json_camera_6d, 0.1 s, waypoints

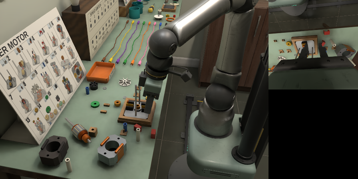R 47 51 823, -14 79 60, -20 57 -80, 36. Camera 597, 0 -81 -58
{"arm": {"position": [0.047, 0.051, 0.823], "rotation": [0.971, 0.228, -0.076, -0.196, 0.571, -0.797], "gripper": 0.036}}

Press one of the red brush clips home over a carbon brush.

{"arm": {"position": [0.060, 0.098, 0.788], "rotation": [0.966, 0.243, -0.091, -0.218, 0.566, -0.795], "gripper": 0.036}}
